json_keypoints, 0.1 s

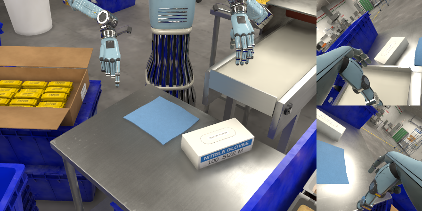R 533 -265 161, 0 0 -100, 99 11 0, 56, tips 16 34 128, 16 142 127, 7 69 82, -10 63 72, -21 61 63. L 512 230 248, 0 0 -100, -100 0 0, 108, tips 16 -23 126, 25 -155 127, 6 -155 127, -11 -156 122, -28 -156 103. Camera 1676 -140 881, -79 3 -61, 4 100 0
{"right": {"points": [533.5, -265.4, 281.1, 495.6, -269.6, 161.2, 570.7, -261.3, 160.9], "thumb": [16.2, 33.5, 127.6], "index": [16.1, 141.9, 127.3], "middle": [6.9, 69.2, 82.0], "ring": [-9.5, 63.1, 72.5], "little": [-20.8, 61.0, 63.0]}, "left": {"points": [511.7, 230.0, 368.2, 447.6, 230.1, 248.2, 575.6, 230.1, 248.1], "thumb": [16.1, -22.8, 126.3], "index": [24.9, -155.2, 127.3], "middle": [6.5, -155.1, 127.3], "ring": [-11.4, -155.8, 122.4], "little": [-27.9, -155.8, 103.1]}}

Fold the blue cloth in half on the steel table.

{"right": {"points": [534.0, -229.8, 276.9, 502.7, -236.9, 157.3, 562.5, -223.1, 156.6], "thumb": [16.2, 42.6, 127.8], "index": [16.1, 129.5, 127.3], "middle": [6.9, 69.2, 81.9], "ring": [-9.7, 63.0, 72.7], "little": [-20.4, 61.0, 63.3]}, "left": {"points": [511.7, 229.9, 368.3, 447.6, 229.9, 248.3, 575.6, 229.9, 248.2]}}
